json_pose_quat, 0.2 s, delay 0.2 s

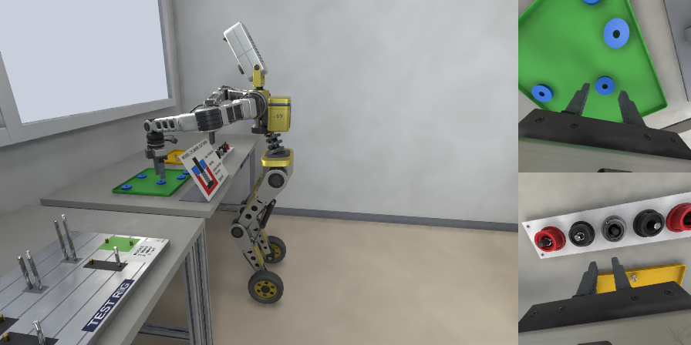R 325 -70 84, 0 0 -100, -7 100 0, 26. L 415 400 49, 0 0 -100, -70 71 0, 52. Base. Camera -151 1414 449, 12 -93 -34, -99 -13 0
{"right": {"position": [0.325, -0.070, 0.084], "rotation": [0.001, 0.033, -0.999, 0.000], "gripper": 0.026}, "left": {"position": [0.415, 0.400, 0.049], "rotation": [0.000, 0.381, -0.925, 0.000], "gripper": 0.052}, "base": [0.000, 0.000, 0.000]}

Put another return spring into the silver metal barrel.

{"right": {"position": [0.385, -0.024, 0.082], "rotation": [0.003, 0.057, -0.998, 0.001]}}
